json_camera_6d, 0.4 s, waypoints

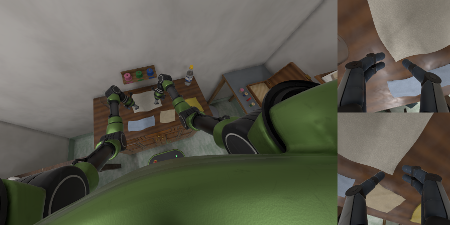R -76 -101 974, -2 34 94, 62 -74 28, 38, tips 0 -28 145, 12 27 146, -12 26 146. L -302 -39 945, -2 33 94, 97 22 -5, 37, tips 0 27 145, 12 -27 146, -12 -27 146. Base. Camera 1052, 0 -41 -91
{"right": {"position": [-0.076, -0.101, 0.974], "rotation": [-0.788, -0.586, 0.189, 0.616, -0.737, 0.278], "gripper": 0.038, "thumb": [0.000, -0.028, 0.145], "index": [0.012, 0.027, 0.146], "middle": [-0.012, 0.026, 0.146]}, "left": {"position": [-0.302, -0.039, 0.945], "rotation": [0.228, -0.916, 0.331, 0.974, 0.222, -0.055], "gripper": 0.037, "thumb": [0.000, 0.027, 0.145], "index": [0.012, -0.027, 0.146], "middle": [-0.012, -0.027, 0.146]}, "base": [0.000, 0.000, 0.000]}

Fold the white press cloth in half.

{"right": {"position": [-0.077, -0.090, 1.000], "rotation": [-0.785, -0.569, 0.244, 0.619, -0.724, 0.304], "gripper": 0.038, "thumb": [0.000, -0.029, 0.145], "index": [0.012, 0.027, 0.146], "middle": [-0.012, 0.027, 0.146]}, "left": {"position": [-0.300, -0.028, 0.971], "rotation": [0.227, -0.890, 0.395, 0.974, 0.217, -0.071], "gripper": 0.037, "thumb": [0.000, 0.028, 0.145], "index": [0.012, -0.027, 0.146], "middle": [-0.012, -0.027, 0.146]}, "base": [0.000, 0.000, 0.000]}
